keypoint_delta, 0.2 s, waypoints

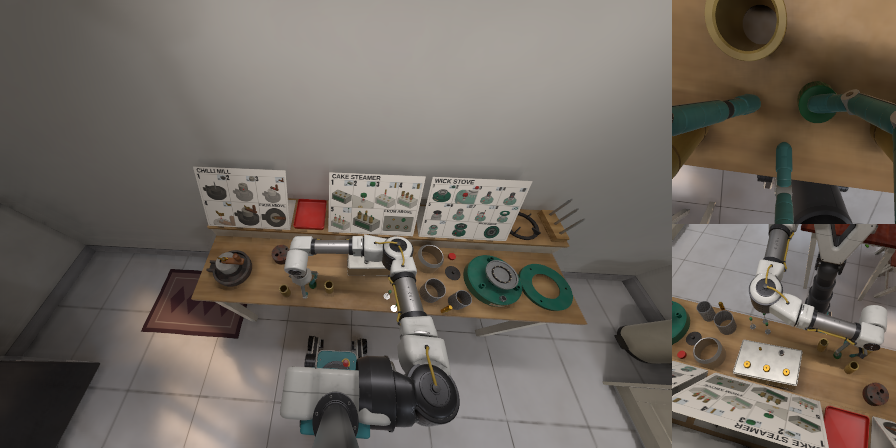R -143 1048 318, 1 100 1, 92 0 -40, 47, tips 0 -30 200, 25 15 198, -26 15 199. Base. Camera 1075, 0 84 54, 100 0 0

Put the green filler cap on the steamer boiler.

R500498500493499500506500500t500497500i504501502m498501500 B500500500
